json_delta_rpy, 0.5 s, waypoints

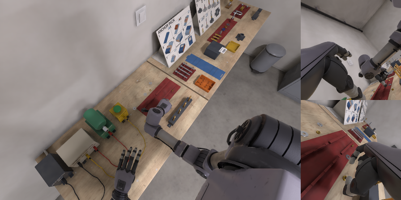R 357 -379 845, -2 -16 -99, 15 -98 16, 19, tips 15 23 108, 23 70 110, 5 44 74, -11 40 66, -27 37 59. L 275 -41 994, 31 -85 -43, -15 40 -90, 96, tips 15 12 123, 26 -105 124, 5 -106 125, -16 -106 122, -40 -102 103. Base. Head -52 63. Camera 199 -49 1669, 28 -36 -89, -78 -62 0

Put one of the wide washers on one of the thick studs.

{"right": {"position": {"x": 17.3, "y": -8.4, "z": -15.9}, "rotation": {"roll": 9.1, "pitch": -1.1, "yaw": -9.9}, "thumb": {"thumb_x": 0.1, "thumb_y": -0.2, "thumb_z": 0.0}, "index": {"index_x": 0.3, "index_y": -0.2, "index_z": -0.1}, "middle": {"middle_x": 0.0, "middle_y": 0.0, "middle_z": 0.1}, "ring": {"ring_x": -0.2, "ring_y": -0.2, "ring_z": -0.8}, "little": {"little_x": -0.3, "little_y": -0.1, "little_z": 0.1}}, "left": {"position": {"x": 0.2, "y": -0.2, "z": 0.0}, "rotation": {"roll": 0.2, "pitch": 0.3, "yaw": 0.4}, "thumb": {"thumb_x": 0.0, "thumb_y": -0.1, "thumb_z": 0.0}}, "base": {"forward": 0.0, "left": 0.1, "turn_left": 0.0}}
